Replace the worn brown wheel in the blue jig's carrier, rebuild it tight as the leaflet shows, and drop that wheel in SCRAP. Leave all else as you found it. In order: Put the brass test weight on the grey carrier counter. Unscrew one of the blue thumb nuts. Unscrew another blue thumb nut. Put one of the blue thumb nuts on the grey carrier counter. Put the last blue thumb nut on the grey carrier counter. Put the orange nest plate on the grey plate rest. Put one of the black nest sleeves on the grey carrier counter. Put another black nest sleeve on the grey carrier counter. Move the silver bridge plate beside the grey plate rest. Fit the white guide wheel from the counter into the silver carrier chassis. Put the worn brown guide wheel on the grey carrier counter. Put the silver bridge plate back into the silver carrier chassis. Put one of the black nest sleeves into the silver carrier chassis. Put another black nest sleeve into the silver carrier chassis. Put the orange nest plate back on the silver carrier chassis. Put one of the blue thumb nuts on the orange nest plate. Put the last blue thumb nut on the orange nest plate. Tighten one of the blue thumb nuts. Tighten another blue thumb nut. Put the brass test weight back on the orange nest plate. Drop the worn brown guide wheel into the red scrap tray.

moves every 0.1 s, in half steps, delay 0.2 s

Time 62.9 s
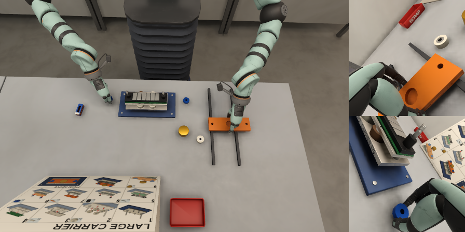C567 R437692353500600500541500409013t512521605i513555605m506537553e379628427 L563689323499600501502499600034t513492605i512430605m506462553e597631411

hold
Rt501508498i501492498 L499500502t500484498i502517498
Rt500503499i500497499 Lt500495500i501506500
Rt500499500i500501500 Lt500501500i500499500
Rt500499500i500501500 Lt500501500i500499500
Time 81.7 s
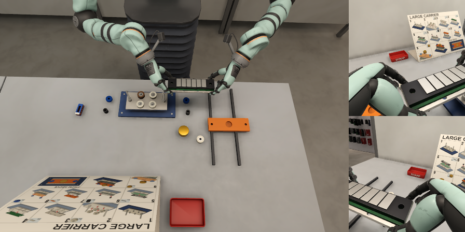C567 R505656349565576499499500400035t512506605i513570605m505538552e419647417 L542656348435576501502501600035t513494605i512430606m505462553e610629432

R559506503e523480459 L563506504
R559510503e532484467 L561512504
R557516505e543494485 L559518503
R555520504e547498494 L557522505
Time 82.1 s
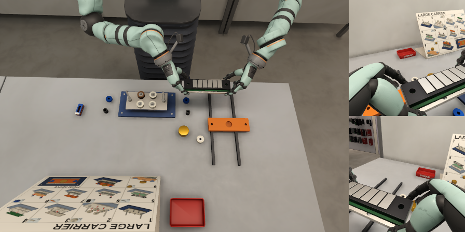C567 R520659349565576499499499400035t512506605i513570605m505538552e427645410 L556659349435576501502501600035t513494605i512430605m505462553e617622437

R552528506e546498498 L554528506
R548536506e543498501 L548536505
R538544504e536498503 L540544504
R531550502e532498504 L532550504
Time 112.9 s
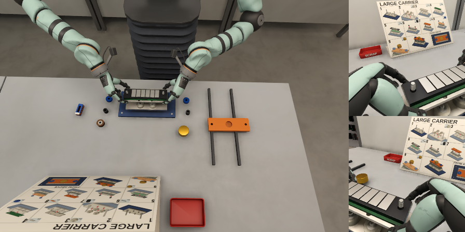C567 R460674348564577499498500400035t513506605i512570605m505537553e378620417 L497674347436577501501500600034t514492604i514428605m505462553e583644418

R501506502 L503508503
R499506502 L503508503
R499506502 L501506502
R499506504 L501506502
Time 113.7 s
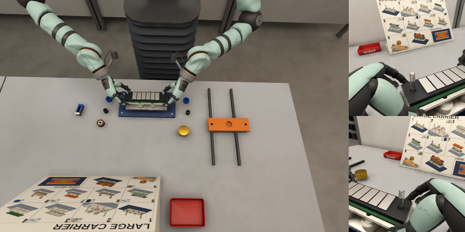C567 R460679348564577499498500400035t512506605i512570605m505537553e379623418 L497679347436577501501500600034t514492604i514428605m505462553e582645419

R499500502 L501500502
hold
hold
R499498502t501526496i503474495 L502498501t502474496i501526496
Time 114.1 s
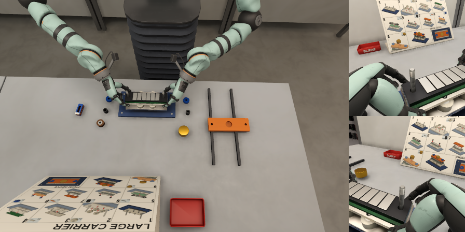C567 R460680348564577499498500400035t512506605i512570605m505537553e380624418 L498681347436577501501500600034t514492604i514428605m505462553e582645419

Rt500512499i501488499 Lt501488499i500512499
Rt500499500i499500500 Lt499500500i500499500
Rt500499500i500501500 Lt500501500
Rt500499500i500502500 Lt500501500i500498500
Rt500499500i500502500 Lt500501500i500498500
Rt500497500i500503500 Lt500503500i500496500
Rt500491500i500510500m500499504 Lt499510499i499491500m500501504
Rt500492500m500500505 Lt499510500i499491500m500500505
Rt500495500m500501506 Lt499507500i499495500m500500505
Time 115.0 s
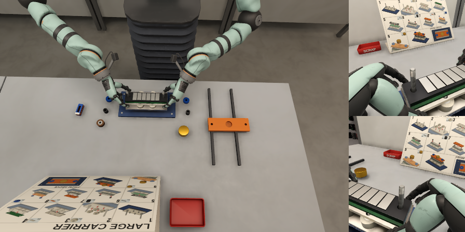C567 R460681348564577499498500400041t513502605i512574605m505537553e380623418 L498681347436577501501500600040t514496604i514425605m505462553e582645419

Rm500500505 Lm500500505
Rt500501500m500500504 Lt500499500m500500504
Rm500499503 Lm500501504
R489492503e490486497 L512492503
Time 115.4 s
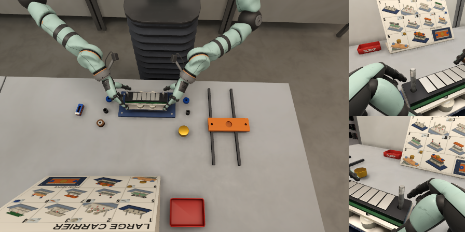C567 R460681348564577499498500400053t513495605i512583605m505537559e380623418 L498681347436577501501500600053t513506604i513416606m505463558e582645419

R472486503e479472501 L529486501
R467484500498494506500m500500501e479462492 L538484498498506493500
R467486493496488515500e483452479 L537486493496514484500
R464492488493480527500e487440462 L537492487493520473500
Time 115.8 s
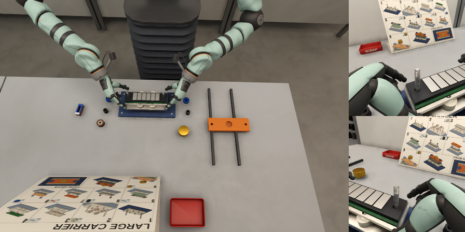C567 R457679348564577499498500400051t513496605i512583605m505536562e378621418 L501680347436577501501500600051t513504604i513417606m505464562e585644419

R461494483490472539500 L538494481489528462500
R460494479488468544500 L539496477488532458500
R462494480490468545500 L537496479488532458500
R469496485490468545500 L531496483487532455500
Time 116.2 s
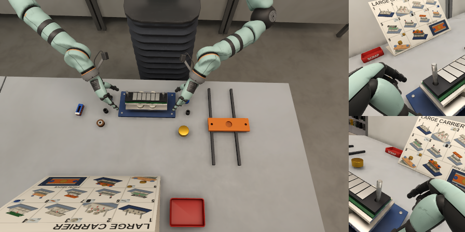C567 R448678345547588503514496401051t513496605i512583605m505536562e375608411 L509678344453588504517504598051t513504604i513417606m505464562e592635411

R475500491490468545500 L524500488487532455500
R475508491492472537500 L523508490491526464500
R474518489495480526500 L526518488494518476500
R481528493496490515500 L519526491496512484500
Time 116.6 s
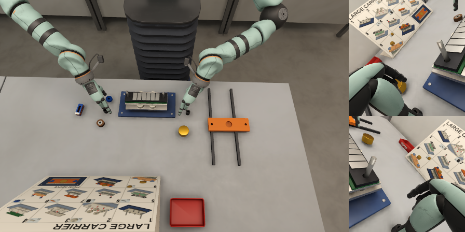C567 R439679341514599502539497408051t513496605i512583605m505536562e377597402 L517679340487599503542503591051t513504604i513417606m505464562e594626401

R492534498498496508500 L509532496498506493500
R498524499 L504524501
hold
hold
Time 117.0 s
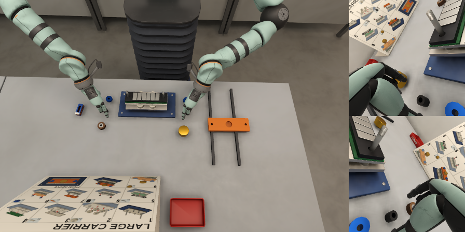C567 R435686339501600500548500412051t513496605i512583605m505536562e379598399 L522685337500600500551500586051t513504604i513417606m505464562e593625400

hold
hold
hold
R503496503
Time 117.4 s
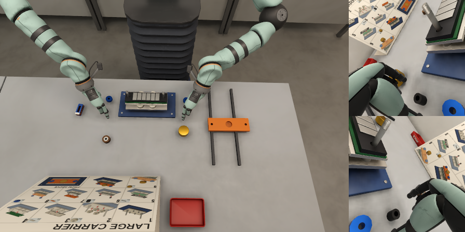C567 R435687339500600500548500412051t513496605i512583605m505536562e380598399 L522687338500600500551500586051t513504604i513417606m505464562e592625400

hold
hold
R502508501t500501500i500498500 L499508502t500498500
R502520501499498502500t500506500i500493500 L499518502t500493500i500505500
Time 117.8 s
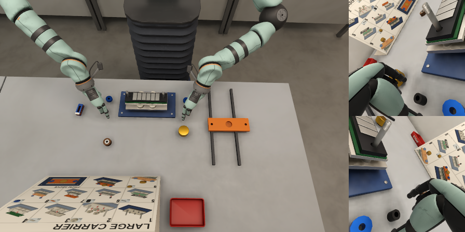C567 R435687339500600500548500412051t513496605i512583605m505536562e380599399 L522687338500600500551500586051t513504604i513417606m505464562e592625400

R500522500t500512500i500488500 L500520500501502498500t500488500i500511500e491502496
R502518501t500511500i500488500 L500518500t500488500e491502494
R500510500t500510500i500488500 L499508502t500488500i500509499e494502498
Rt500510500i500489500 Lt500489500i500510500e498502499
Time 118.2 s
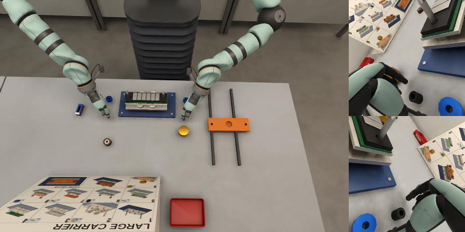C567 R435691339500600500549500413039t513504605i512574605m505536562e381601399 L522691337501600500552500586039t513496605i513425606m505464562e591626400

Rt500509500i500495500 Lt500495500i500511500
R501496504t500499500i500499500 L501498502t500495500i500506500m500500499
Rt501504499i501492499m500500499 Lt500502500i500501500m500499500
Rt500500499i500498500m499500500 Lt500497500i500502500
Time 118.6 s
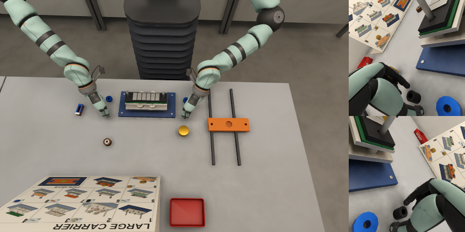C567 R435692339500600500549500413023t513515605i513563605m505536562e382603399 L522692337501600500552499586023t513485605i513436606m505464562e591627400

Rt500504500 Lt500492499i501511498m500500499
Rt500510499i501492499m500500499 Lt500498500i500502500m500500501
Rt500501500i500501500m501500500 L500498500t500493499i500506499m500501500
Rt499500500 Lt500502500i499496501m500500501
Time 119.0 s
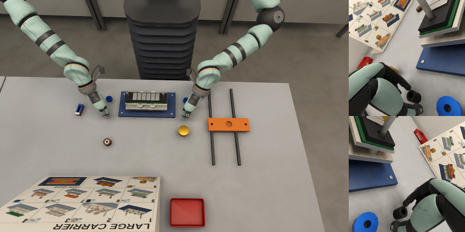C567 R435692339500600500549500413020t513516604i513560605m505536562e381602399 L522692337501600500552499586016t513481604i513442605m505463562e591627400

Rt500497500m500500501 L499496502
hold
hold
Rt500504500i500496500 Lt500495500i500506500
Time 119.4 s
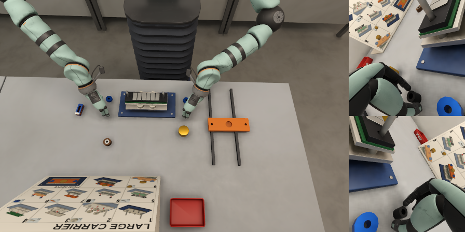C567 R435692339500600500549500413018t513518604i513561605m505536562e381602399 L521692337501600500552499586017t513482604i512440606m505463562e590627399

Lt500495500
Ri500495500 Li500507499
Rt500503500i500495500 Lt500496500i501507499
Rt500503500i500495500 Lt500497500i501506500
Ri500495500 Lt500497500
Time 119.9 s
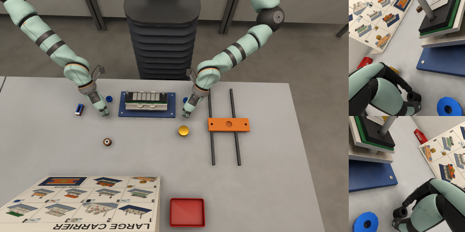C567 R435692339500600500549500413013t513521604i513557605m505536562e381602399 L521692337501600500552499586011t513478604i513445606m505463562e590627399

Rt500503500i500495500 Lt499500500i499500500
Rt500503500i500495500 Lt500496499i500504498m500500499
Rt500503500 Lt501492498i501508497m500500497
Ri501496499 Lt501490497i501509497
